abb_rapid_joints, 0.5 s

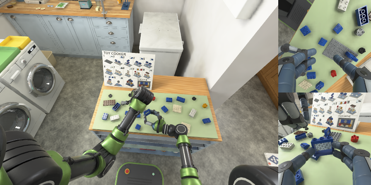R joints -2 -15 93 81 -75 4, 472 -26 103, 75 58 -30, 60 -80 -5, 36, tips 0 -29 145, 12 23 146, -12 25 146. L joints -30 7 107 -35 -92 -125, 498 52 162, 1 0 -100, 84 55 0, 38, tips 0 28 146, 12 -26 146, -12 -27 146. Torso joints 788. Base. Camera 104 6 902, 56 5 -83, 9 -100 0
T_ROB_R: MoveAbsJ [-1.7,-15.2,92.7,81.4,-75.1,3.7], vmax, fine, tool0;
T_ROB_R: g_MoveTo 36.4;
T_ROB_R: Set_thumb [0.0,-29.5,144.9];
T_ROB_R: Set_index [11.5,23.3,146.2];
T_ROB_R: Set_middle [-11.5,24.8,145.9];
T_ROB_L: MoveAbsJ [-30.2,7.0,106.9,-35.3,-92.3,-124.7], vmax, fine, tool0;
T_ROB_L: g_MoveTo 37.8;
T_ROB_L: Set_thumb [0.0,28.2,145.7];
T_ROB_L: Set_index [11.5,-26.5,146.4];
T_ROB_L: Set_middle [-11.5,-27.0,146.3];
Set_torso [787.5];
Set_base [0.0,0.0,0.0];

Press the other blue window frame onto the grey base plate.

T_ROB_R: MoveAbsJ [-4.4,-10.6,77.6,97.8,-75.1,-20.9], vmax, fine, tool0;
T_ROB_R: g_MoveTo 21.4;
T_ROB_R: Set_thumb [0.0,-20.1,142.4];
T_ROB_R: Set_index [11.5,15.7,144.1];
T_ROB_R: Set_middle [-11.5,17.1,144.1];
T_ROB_L: MoveAbsJ [-36.2,10.3,102.0,-38.6,-97.4,-116.1], vmax, fine, tool0;
T_ROB_L: g_MoveTo 37.6;
T_ROB_L: Set_index [11.5,-26.5,146.7];
T_ROB_L: Set_middle [-11.5,-27.2,146.2];
